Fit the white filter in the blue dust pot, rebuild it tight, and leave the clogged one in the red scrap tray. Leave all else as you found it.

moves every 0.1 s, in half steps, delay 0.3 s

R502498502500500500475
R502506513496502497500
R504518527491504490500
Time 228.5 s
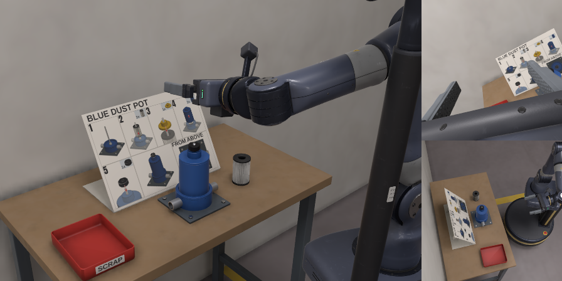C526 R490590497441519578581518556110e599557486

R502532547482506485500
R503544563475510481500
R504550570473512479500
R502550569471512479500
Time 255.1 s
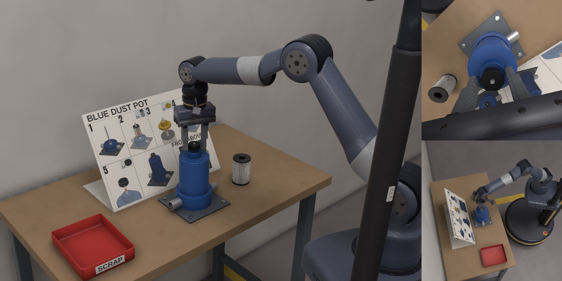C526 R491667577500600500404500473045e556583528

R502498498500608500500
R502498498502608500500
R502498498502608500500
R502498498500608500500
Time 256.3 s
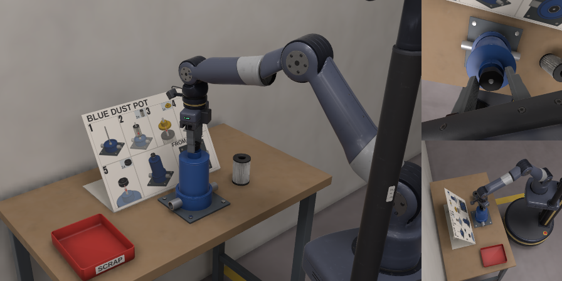C526 R491667577500600500535500594045e556583528

R502498498500500500460
R504498501500500500464
R504498501500490500500
R504498501500450500500
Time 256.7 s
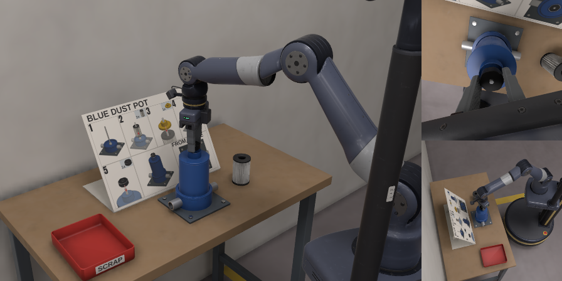C526 R491667577500600500535500594035e556584528

R504498501500410500500
R504498501500394500500
R504498501500392500500
R504498501500390500500
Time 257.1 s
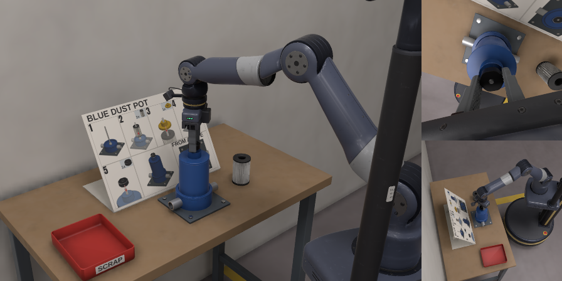C526 R491667577500600500511500599035e556584528

R504498501500390500500
R504498501498390500500
R504498501498392500500
R504498499498392500500
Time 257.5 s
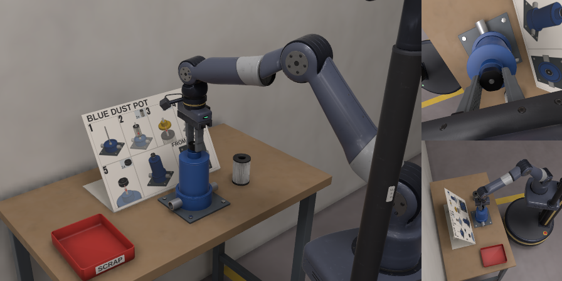C526 R491667577500600500435500576035e556584528

R504498499498390500500
R504498499498388500500
R504498499500390500500
R504498499500390500500
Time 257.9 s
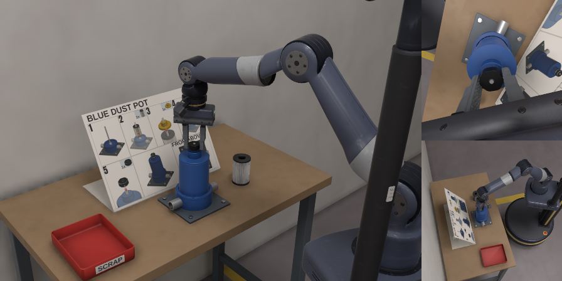C526 R491667577500600500400500506035e556584528

R504498501498390500500
R504498501498390500500
R504498501500392500500
R504498501500390500500
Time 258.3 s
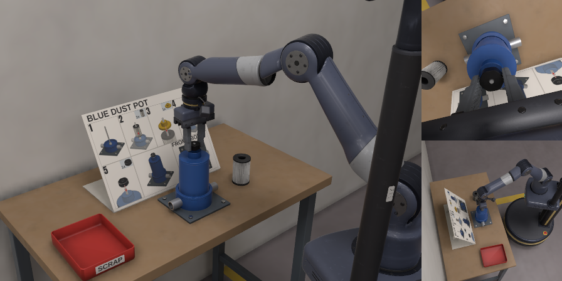C526 R490667577500600500428500431035e556583528

R504498501500390500500
R504498501500390500500
R504498501498390500500
R504498501498390500500
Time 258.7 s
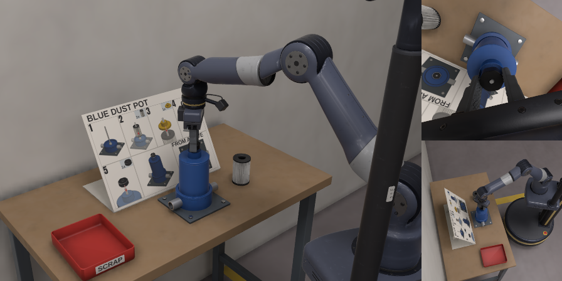C526 R490667577500600500501500400035e556584528

R504498501498392500500
R504498501498392500500
R504498501498390500500
R504498501500390500500
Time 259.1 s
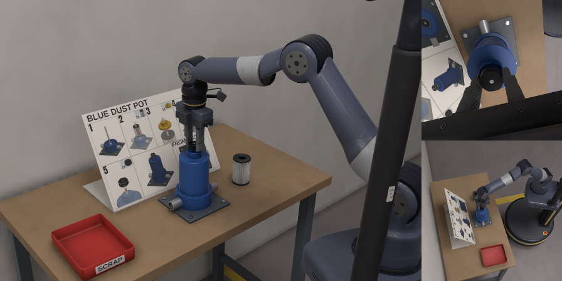C526 R490667577500600500574500432035e556584528

R504498501500390500500
R504498501500392500500
R504498501500400500500
R504498501500440500500
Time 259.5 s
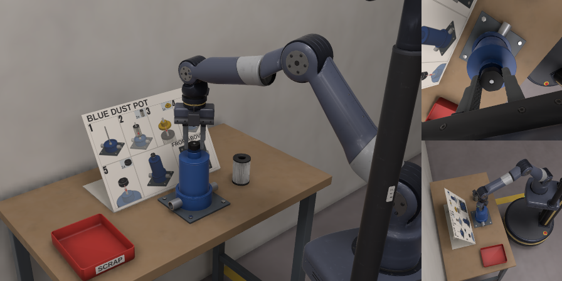C526 R491667577500600500600500508035e556583528

hold
hold
R504498501500500500510
hold
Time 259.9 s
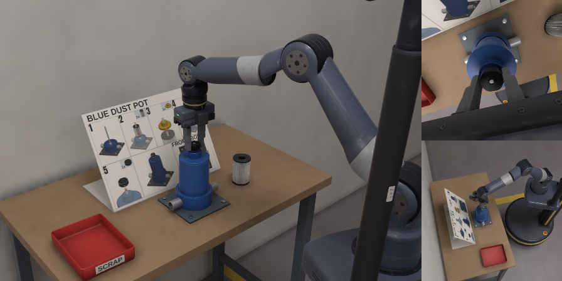C526 R491666577500600500580500560035e556583528

hold
hold
hold
R502498498500526500500
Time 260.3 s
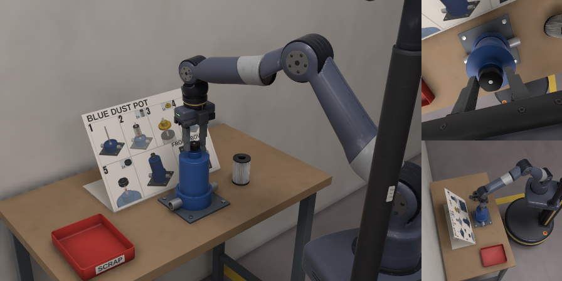C526 R491666577500600500580500560045e556583528

R502498498500568500500
R502498498500594500500
R502498500500602500500
R502498500500604500500
R502498498500604500500
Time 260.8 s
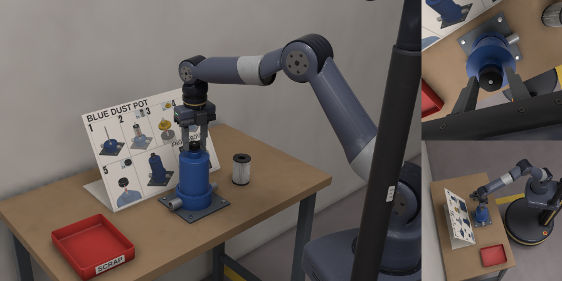C526 R491666577500600500592500540045e556583528

R502498498500604500500
R502498498500604498500
R502498498500604498500
R502498498502604500500
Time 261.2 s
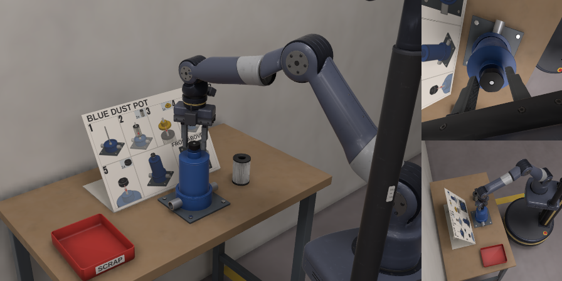C526 R491666577500600500593500464045e556584528

R502498498502602500500
R502498498500602500500
R502498500500604500500
R504498501500604500500
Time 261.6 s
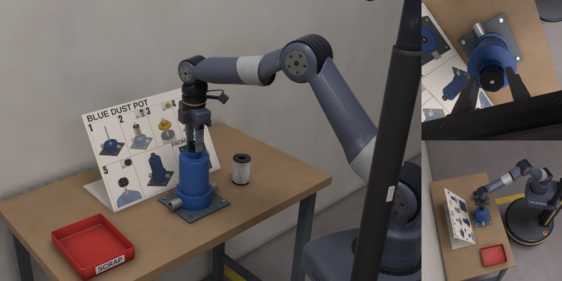C526 R491666577500600500540500408045e556584528

R502498498500604500500
R502498498500602500500
R502498498500604500500
R502498498500604500500
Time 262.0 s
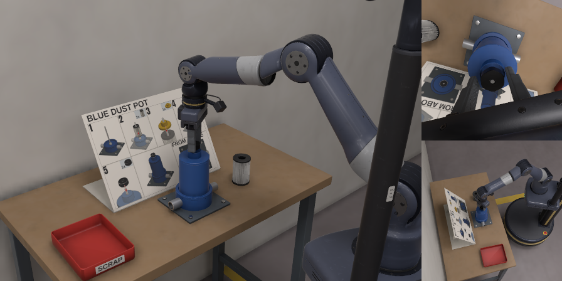C526 R491666577500600500464500407045e556584528

R502498498502604500500
R502498498502604500500
R502498498500604500500
R502498500500602500500
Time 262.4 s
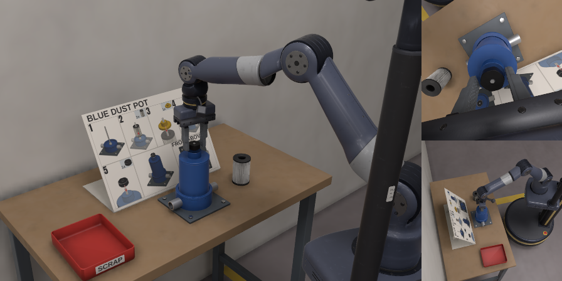C526 R491666577500600500409500458045e556584528

R502498500500602500500
R502498498500604500500
R504498499500604500500
R504498499502604500500
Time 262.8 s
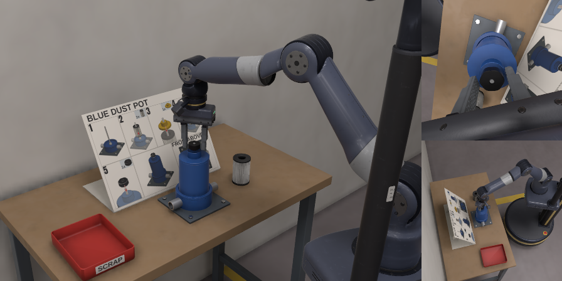C526 R491666577500600500406500534045e556584528

R502498498502602500500
R500498498500604500500
R502498500500576500500
R502498500500534500500
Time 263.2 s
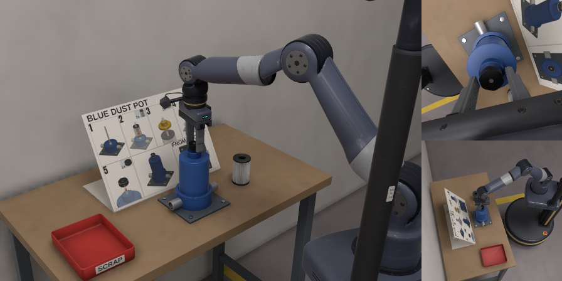C526 R491666577500600500458500591045e556583528

R502498498
R502500498500500500460
R502498498500500500460
R502498498500500500461
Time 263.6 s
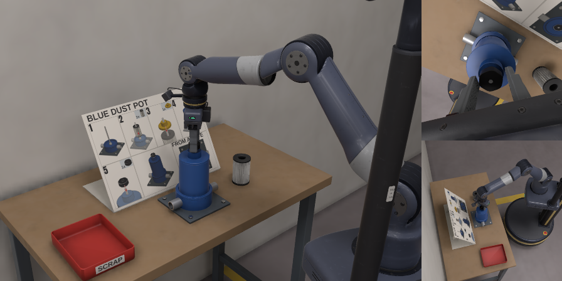C526 R491666577500600500511500599045e556584528

hold
hold
R502496500500472500500
R502496500500430500500
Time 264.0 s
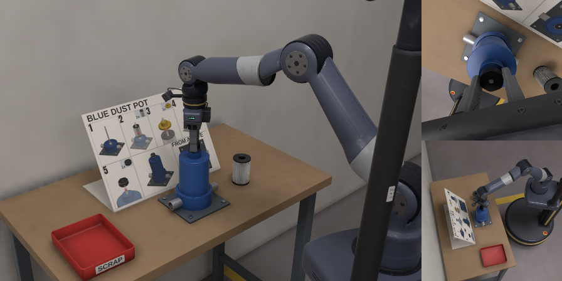C526 R491667577500600499511501599035e556584528

R502496500500404500500
R502494500500396502500
R502494500500396502500
R502494498500396500500
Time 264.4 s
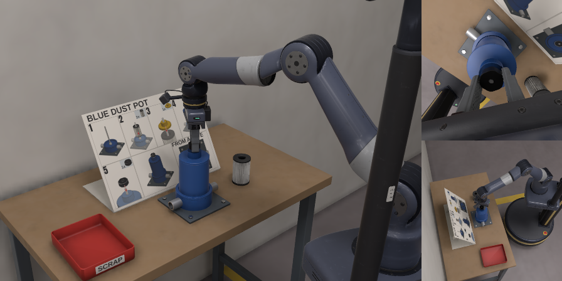C526 R491667577500600500477500597034e556584528

R502492498500398500500
R504492499500396502500
R504492499500396502500
R504492499498396500500
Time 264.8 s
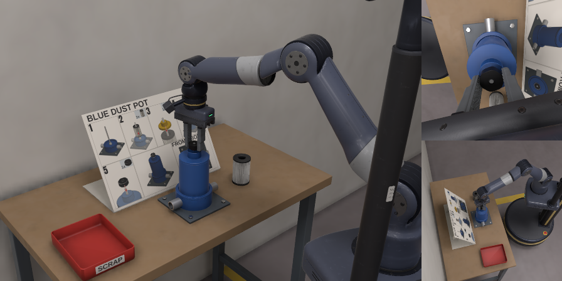C526 R491667577500600500415500553034e556584528

R504492499498396500500
R504492499500396500500
R504492499500398500500
R504492499498396500500
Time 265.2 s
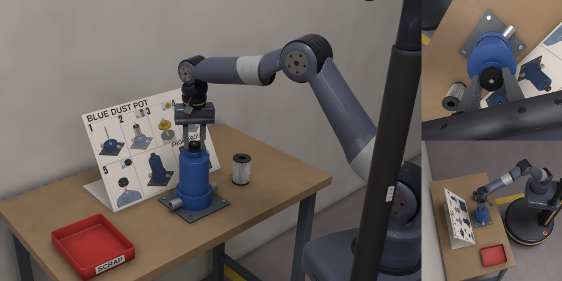C526 R490666577500600500403500477034e556583528

R504492499500396500500
R504492499500396500500
R506492499498396500500
R506492499498396500500
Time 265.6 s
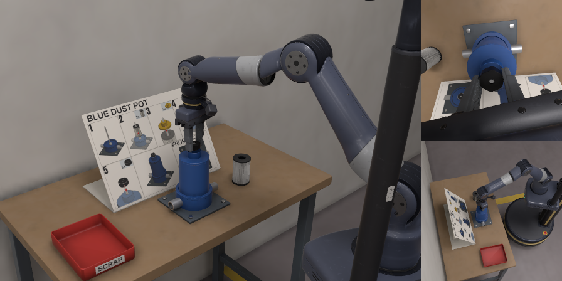C526 R490666577500600500446500416034e556584528

R506492501498396500500
R506492501500398500500
R506492501500396500500
R506492501500396500500
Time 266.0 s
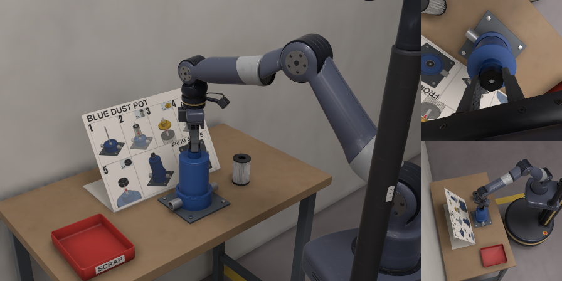C526 R490666577500600500522500402034e556583528

R506492501500396500500
R506492501500396500500
R504492501500396500500
R504492501500396500500
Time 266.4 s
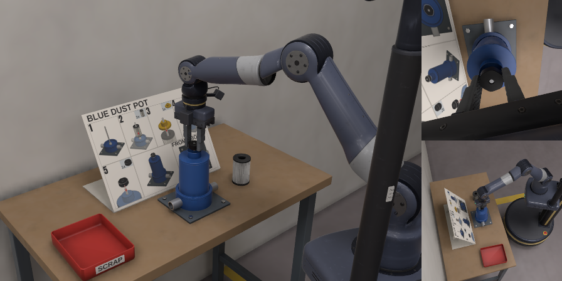C526 R490666576500600500584500446034e556583528

R504492501500398500500
R504492501500396500500
R504498501500422500500
R504500501500466500500
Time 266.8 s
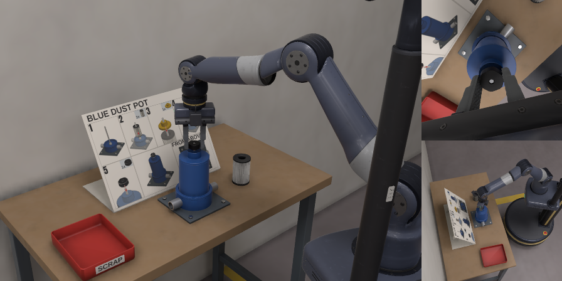C526 R491666577500600500598500521034e556583528

hold
hold
R504484501
R504470501
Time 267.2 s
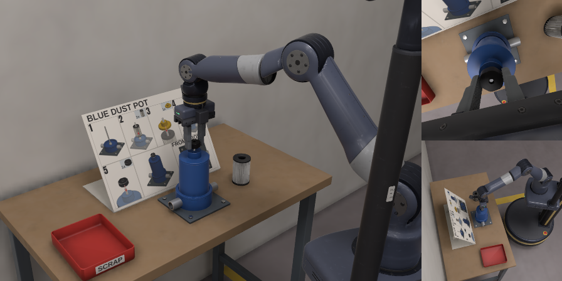C526 R491665577499600500579500561034e556583528

R504460501
R506458501
R514456500500504500500
R526462500500508500500
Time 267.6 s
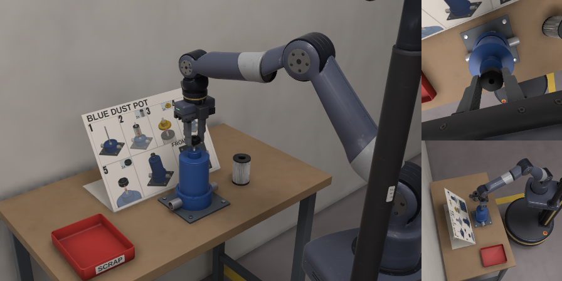C526 R491661577500600500579500561034e557582528

R544494503500514500500
R559530508500520500500
R571558510500524500500
R575572511500524498500
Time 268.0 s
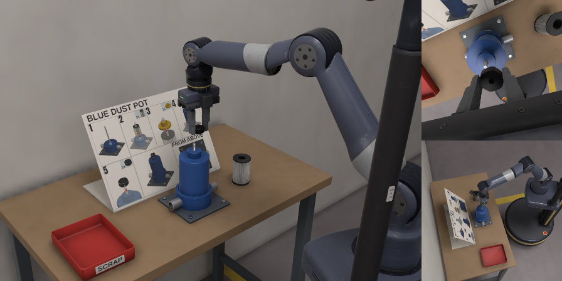C526 R495654577499600500582500558034e560579526

R577576511500524500500
R578576509500526500500
R578576509500526500500
R575576511500524500500
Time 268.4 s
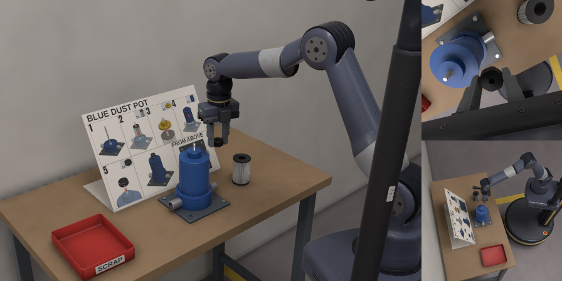C526 R510667580500600500591500542034e566576527

R571580510500522500500
R566586507500520500500
R552592505500516498500
R536594504502512498500
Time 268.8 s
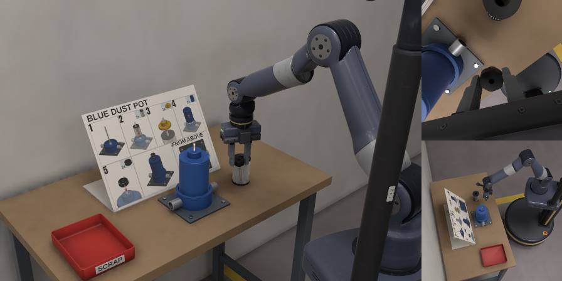C526 R526685582500600500597501525034e570575531

R520580501502506500500
R510560500
R504540501
R500524500
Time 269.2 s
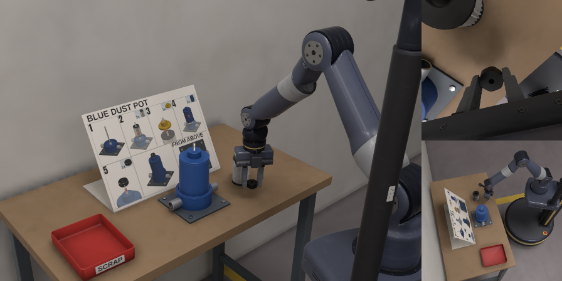C526 R535705583501600500599500514034e569581539

R500510498
R500502498
hold
hold
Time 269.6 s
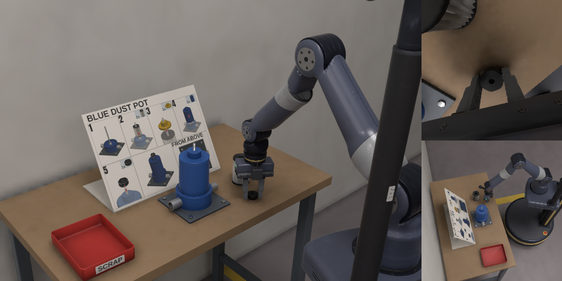C526 R536713583500600500599500513034e566587543

R502498498500500500523
hold
hold
hold
hold
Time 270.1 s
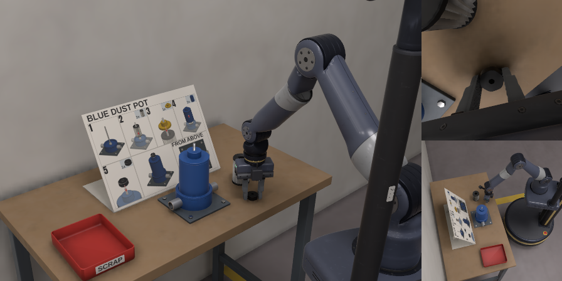C526 R536713583500600500599500513040e566587544

hold
R502488500
R502470500
R500444500
R496418497502500500500
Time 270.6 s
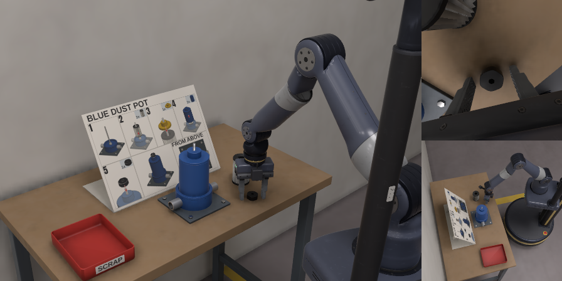C526 R536713583500600500599500513057e566587543

R485402493510496502500
R469398489516492503500
R452406484524488504511
R441420480529484507500
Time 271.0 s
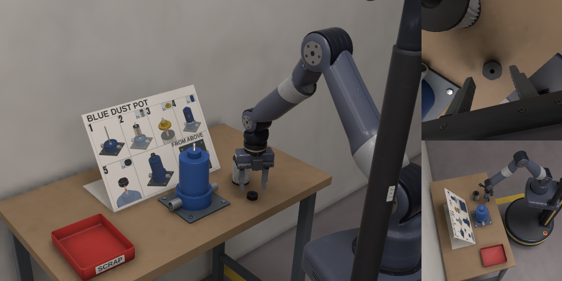C526 R535702583500600501599500513057e570580538

R435432477531484507500
R433436478533484510500
R433440478533482510500
R431440476533482512500
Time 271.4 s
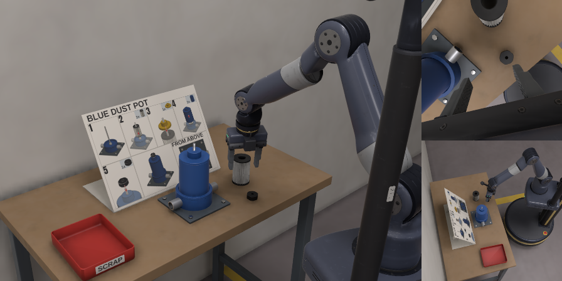C526 R525682580496598517598500522068e574570524

R431444476532484514500
R431448476532484514500
R439460479528484513500
R448472481524486512500
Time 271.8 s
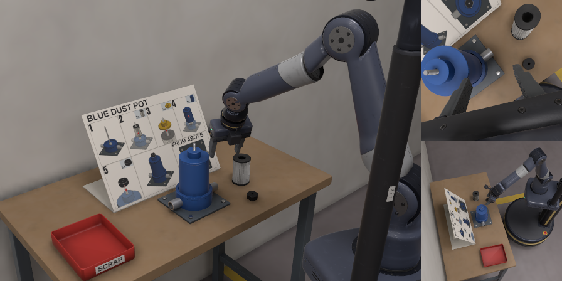C526 R510669575486591540594500534068e575566513

R466484488517492509500
R487494494
hold
hold
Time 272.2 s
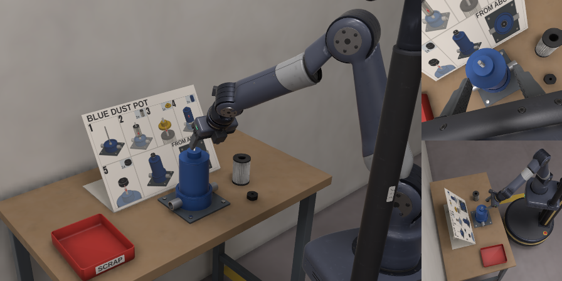C526 R496660571472578556589500545068e574565507

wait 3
R502498502
hold
R504500501
hold
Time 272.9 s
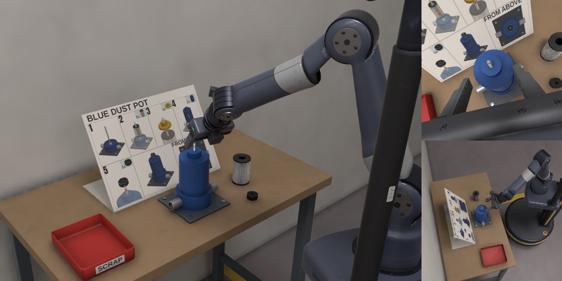C526 R494659570471576558589500546068e573565506

hold
R499508508
R493518515
R490530523
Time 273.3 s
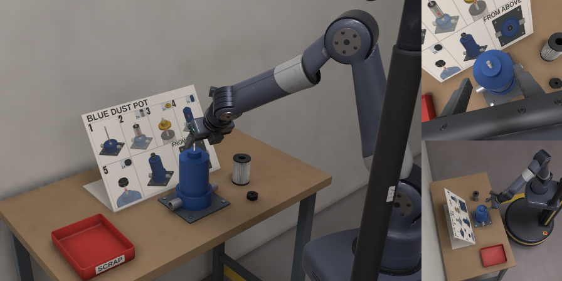C526 R494660570471576558589500546068e573565507

R489536527
R490532525
R491526519
R496520513
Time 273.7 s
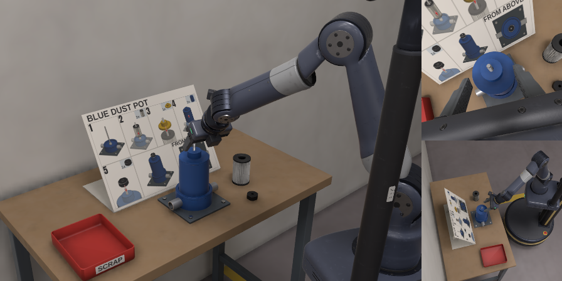C526 R493664573471576558589500546068e570567509

R496514511
R499506506
R502500502
hold
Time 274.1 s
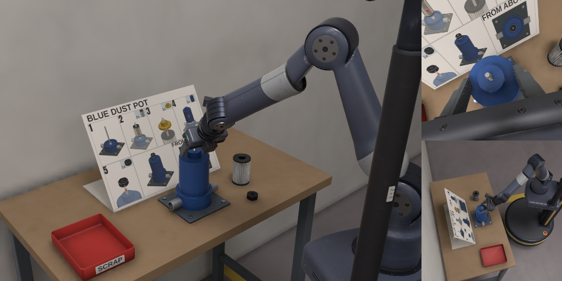C526 R491670578471576558589500546068e565571513

R502498500500498500460
R502498498500498500460
R502498498500500500460
R502498498500500500460
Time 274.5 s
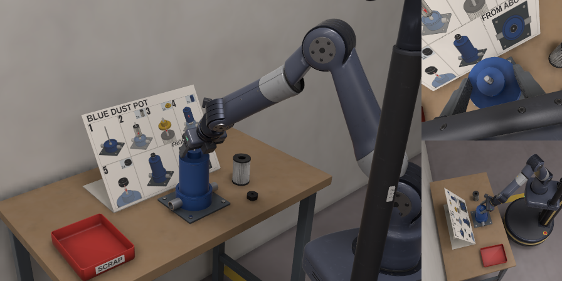C526 R490671579470576558589500546068e564572514

R502498500500500500460
R504498501500500500460
hold
hold
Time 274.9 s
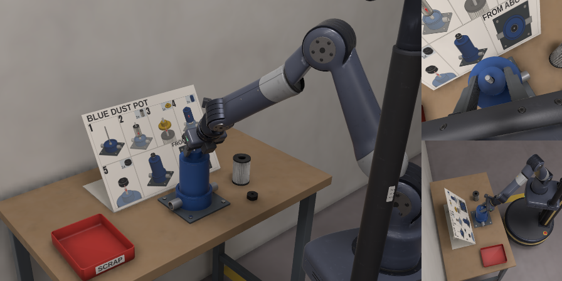C526 R490671578470576557589500546041e564571514

R502480500
R502460500
R504444501
R504438501
R502424500
R502410500
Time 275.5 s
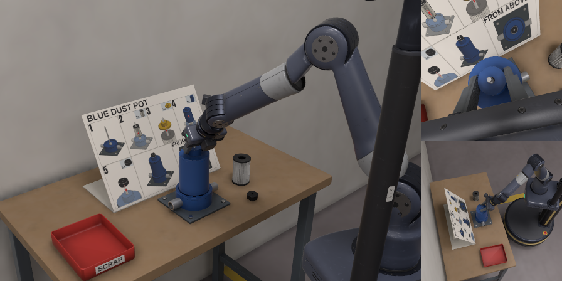C526 R490667578470576557589500546040e566570513

R502398498
R502388498
R502388500
R498394498
